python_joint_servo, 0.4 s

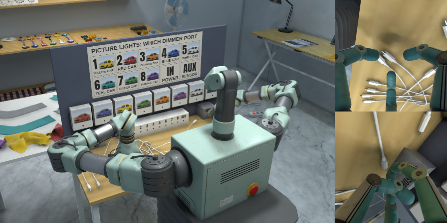R joints 100 64 -123 91 -129 38 -139, 628 -464 36, 66 -3 -75, 75 -4 66, 17, tips 0 27 99, 7 4 147, -13 6 148. L joints 80 36 -83 116 -136 116 89, 434 137 40, 0 0 -100, 67 75 0, 44, tips 0 30 133, 26 -15 133, -26 -15 133. Torso joints 284. Base. Camera -626 583 924, 76 -45 -47, -51 -86 0
right.servo_j([1.746, 1.116, -2.140, 1.580, -2.257, 0.667, -2.432])
right.gripper.move(0.017)
right.move_thumb(0.000, 0.027, 0.099)
right.move_index(0.007, 0.004, 0.147)
right.move_middle(-0.013, 0.006, 0.148)
left.servo_j([1.399, 0.624, -1.448, 2.031, -2.370, 2.027, 1.557])
left.gripper.move(0.044)
left.move_thumb(0.000, 0.030, 0.133)
left.move_index(0.026, -0.015, 0.133)
left.move_middle(-0.026, -0.015, 0.133)
torso.move(0.284)
base.move(0.000, 0.000, 0.000)

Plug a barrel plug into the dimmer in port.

right.gripper.move(0.016)
right.move_thumb(0.000, 0.027, 0.098)
right.move_middle(-0.012, 0.007, 0.147)
left.servo_j([1.403, 0.625, -1.446, 2.030, -2.366, 2.030, 1.554])
left.gripper.move(0.045)
left.move_thumb(0.000, 0.031, 0.134)
left.move_index(0.027, -0.016, 0.133)
left.move_middle(-0.027, -0.016, 0.134)
